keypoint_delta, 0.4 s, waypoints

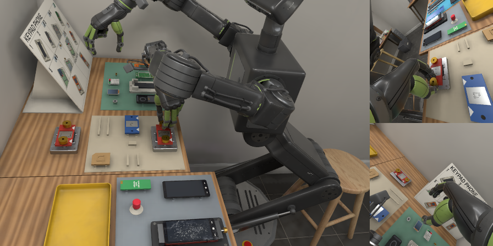R -198 435 926, 0 100 0, -92 0 -39, 62, tips 15 8 124, 24 85 125, 7 85 125, -10 41 66, -21 39 60. L 4 613 808, 0 100 -1, -53 1 85, 19, tips 15 -28 124, 23 -63 126, 6 -60 125, -10 -43 56, -22 -41 51. Camera 656, 7 60 80, 99 -12 0

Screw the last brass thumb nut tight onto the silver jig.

R500500500504500501496500498t500500500i500500500m500500500r500500500l500500499 L500500499485500519511500479t500511500i500489500m500485500r500502504l500503504
